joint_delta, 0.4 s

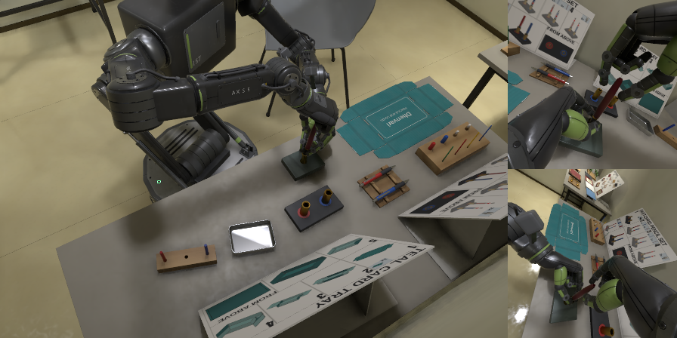R joints -56 147 67 104 97 -47 32, 492 -47 899, 0 0 -100, 76 65 0, 11, tips 15 28 125, 15 65 125, 7 44 74, -10 41 66, -22 39 60. L joints 35 25 -43 113 39 -48 81, 486 -55 809, 0 -91 -42, -100 0 1, 0, tips 15 -37 124, 16 -55 125, 6 -45 63, -10 -43 56, -22 -42 51. Torso joints 229. Base. Camera 706 -637 1640, -30 45 -84, 81 59 3

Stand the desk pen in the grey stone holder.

R500500500500500500500489t500510500i501492500m499500500r500500500l500500500 L500500500499500501499500t501490497i501508497m500500500r500500500l501500500
